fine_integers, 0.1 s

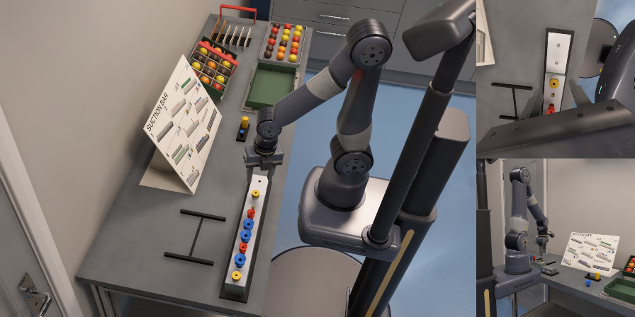R 314 57 140, 4 2 -100, -91 -41 -4, 54. Base. Camera 204 1053 1213, 13 -70 -71, -97 -22 5
31421,5737,13969,-26102,16783,-289,5432,0,0,0

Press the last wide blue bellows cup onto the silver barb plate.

31420,286,13945,-25764,17534,-279,5432,-2,23,-1
